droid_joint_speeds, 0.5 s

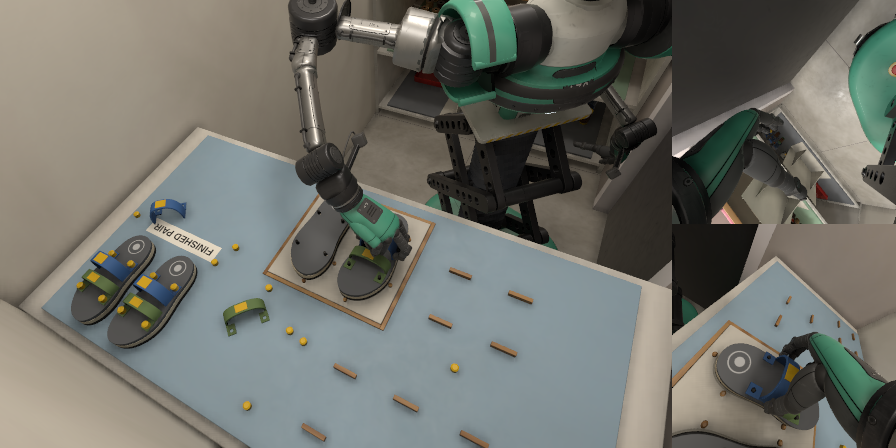R joints 83 126 -85 120 128 -59 -65, 291 -454 910, -1 0 -100, 69 72 -1, 68, tips 15 0 125, 24 82 125, 6 83 125, -10 42 56, -22 42 51. L joints -51 -2 4 135 -19 -101 43, 11 275 653, -77 -19 -61, -25 -78 57, 96, tips 15 12 123, 21 -106 124, 4 -106 125, -13 -107 122, -28 -104 102. Torso joints 210. Base. Camera 705 -572 1596, -58 5 -81, 23 97 -10

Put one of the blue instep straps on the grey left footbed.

[0.00, -0.01, -0.02, 0.00, 0.00, 0.01, -0.01, 0.26, -0.002, -0.029, -0.002, 0.002, 0.023, 0.003, 0.000, 0.007, 0.002, 0.000, 0.000, 0.000, 0.000, 0.000, 0.000, 0.00, 0.00, 0.00, 0.00, 0.00, 0.00, 0.00, 0.00, 0.000, 0.000, 0.000, 0.000, 0.000, 0.000, 0.000, 0.000, 0.000, 0.000, 0.000, 0.000, 0.000, 0.000, 0.000, 0.000, 0.000, 0.000, 0.000]
